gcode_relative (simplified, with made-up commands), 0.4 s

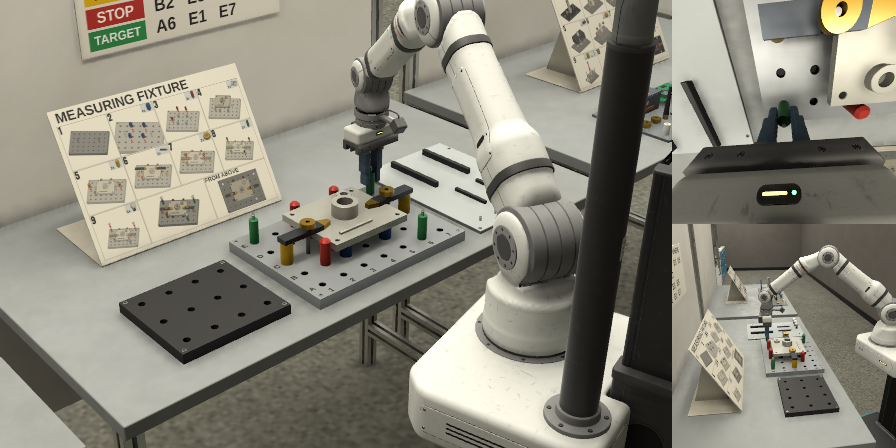R 575 -357 63, 0 1 -100, 26 97 1, 17. Camera -390 1185 949, 49 -72 -48, -83 -56 0

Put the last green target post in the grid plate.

G91 G1 X0.3 Y-0.2 Z-4.4 A0.0 B0.0 C0.0 S30.0
